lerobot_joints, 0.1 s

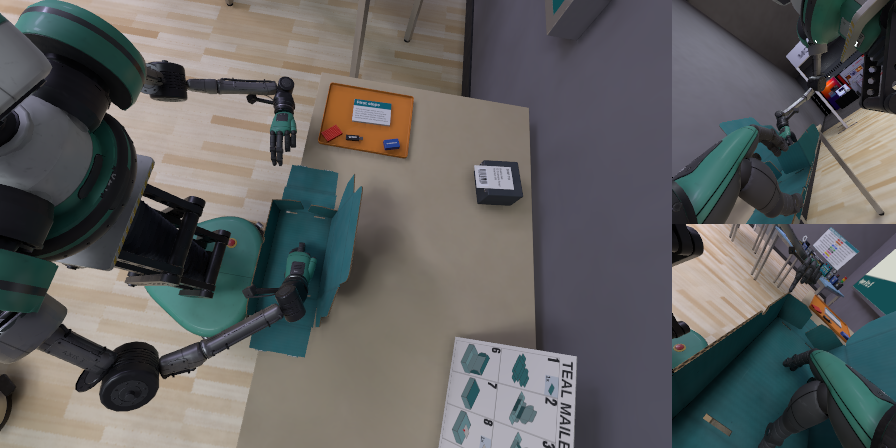R joints 39 26 -54 79 79 -64 -66, 446 -27 794, 2 5 -100, -8 100 5, 96, tips 15 -17 120, 24 104 125, 7 106 125, -10 40 66, -21 39 60. L joints -6 30 15 75 117 -99 -104, 327 286 845, 14 -75 -65, -11 64 -76, 63, tips 15 -8 125, 23 -86 125, 6 -86 125, -10 -40 66, -21 -39 60. Torso joints 318. Base. Camera 538 -208 1756, -1 33 -94, 98 17 5
{"right_j1.pos": 39.3, "right_j2.pos": 26.2, "right_j3.pos": -53.7, "right_j4.pos": 78.8, "right_j5.pos": 78.9, "right_j6.pos": -64.1, "right_j7.pos": -65.7, "right_grip.pos": 100, "right_thumb_x.pos": 14.8, "right_thumb_y.pos": -16.8, "right_thumb_z.pos": 119.7, "right_index_x.pos": 23.7, "right_index_y.pos": 104.3, "right_index_z.pos": 124.8, "right_middle_x.pos": 6.5, "right_middle_y.pos": 106.5, "right_middle_z.pos": 125.4, "right_ring_x.pos": -9.9, "right_ring_y.pos": 39.9, "right_ring_z.pos": 66.2, "right_little_x.pos": -21.4, "right_little_y.pos": 39.5, "right_little_z.pos": 60.0, "left_j1.pos": -5.6, "left_j2.pos": 30.5, "left_j3.pos": 14.9, "left_j4.pos": 75.5, "left_j5.pos": 116.9, "left_j6.pos": -99.1, "left_j7.pos": -104.3, "left_grip.pos": 65, "left_thumb_x.pos": 14.6, "left_thumb_y.pos": -8.0, "left_thumb_z.pos": 124.5, "left_index_x.pos": 23.4, "left_index_y.pos": -85.7, "left_index_z.pos": 125.3, "left_middle_x.pos": 6.4, "left_middle_y.pos": -85.6, "left_middle_z.pos": 125.4, "left_ring_x.pos": -10.4, "left_ring_y.pos": -40.4, "left_ring_z.pos": 66.3, "left_little_x.pos": -21.5, "left_little_y.pos": -38.8, "left_little_z.pos": 60.0, "t1.pos": 318.3, "forward.pos": 0.0, "left.pos": 0.0, "turn_left.pos": 0.0}

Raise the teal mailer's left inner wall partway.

{"right_j1.pos": 39.8, "right_j2.pos": 25.4, "right_j3.pos": -55.3, "right_j4.pos": 77.1, "right_j5.pos": 77.1, "right_j6.pos": -64.7, "right_j7.pos": -64.9, "right_grip.pos": 100, "right_thumb_x.pos": 15.4, "right_thumb_y.pos": -16.0, "right_thumb_z.pos": 120.7, "right_index_x.pos": 23.9, "right_index_y.pos": 106.0, "right_index_z.pos": 124.0, "right_middle_x.pos": 7.1, "right_middle_y.pos": 100.1, "right_middle_z.pos": 127.5, "right_ring_x.pos": -10.0, "right_ring_y.pos": 40.0, "right_ring_z.pos": 66.7, "right_little_x.pos": -20.8, "right_little_y.pos": 39.2, "right_little_z.pos": 60.4, "left_j1.pos": -0.7, "left_j2.pos": 28.9, "left_j3.pos": 11.2, "left_j4.pos": 65.6, "left_j5.pos": 114.1, "left_j6.pos": -100.6, "left_j7.pos": -110.5, "left_grip.pos": 65, "left_thumb_x.pos": 14.8, "left_thumb_y.pos": -8.2, "left_thumb_z.pos": 124.5, "left_index_x.pos": 23.1, "left_index_y.pos": -85.4, "left_index_z.pos": 125.3, "left_middle_x.pos": 5.8, "left_middle_y.pos": -85.7, "left_middle_z.pos": 125.4, "left_ring_x.pos": -10.5, "left_ring_y.pos": -40.4, "left_ring_z.pos": 66.2, "left_little_x.pos": -21.0, "left_little_y.pos": -38.8, "left_little_z.pos": 60.3, "t1.pos": 317.8, "forward.pos": -0.1, "left.pos": -0.1, "turn_left.pos": 0.0}
